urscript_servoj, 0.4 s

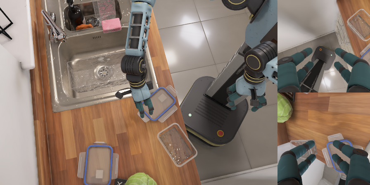R joints 43 83 -66 105 -81 44 -42, 458 -328 1016, 30 41 -86, -51 -69 -51, 40, tips 18 -28 131, 19 28 131, -19 28 131, -19 -28 131. L joints 112 -4 -99 113 -79 91 46, 291 -35 1164, 22 27 -94, 42 -89 -16, 49, tips 19 32 130, 19 -33 131, -19 -33 131, -19 33 131. Torso joints 870. Camera 681 -208 1972, -27 -17 -95, -54 84 0
servoj([0.7443, 1.4408, -1.1587, 1.8377, -1.4100, 0.7645, -0.7365]) # right
rq_move(165) # right
set_thumb([0.018, -0.028, 0.131]) # right
set_index([0.019, 0.028, 0.131]) # right
set_middle([-0.019, 0.028, 0.131]) # right
set_ring([-0.019, -0.028, 0.131]) # right
servoj([1.9567, -0.0635, -1.7350, 1.9647, -1.3786, 1.5939, 0.8089]) # left
rq_move(143) # left
set_thumb([0.019, 0.032, 0.130]) # left
set_index([0.019, -0.033, 0.131]) # left
set_middle([-0.019, -0.033, 0.131]) # left
set_ring([-0.019, 0.033, 0.131]) # left
set_torso([0.870])

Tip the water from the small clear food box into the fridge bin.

servoj([0.8825, 1.2121, -1.2567, 1.8717, -1.6205, 0.8747, -0.5727]) # right
servoj([1.9569, -0.0643, -1.7345, 1.9644, -1.3780, 1.5941, 0.8096]) # left
rq_move(141) # left
set_thumb([0.019, 0.033, 0.130]) # left
set_middle([-0.019, -0.032, 0.131]) # left
set_ring([-0.019, 0.034, 0.131]) # left
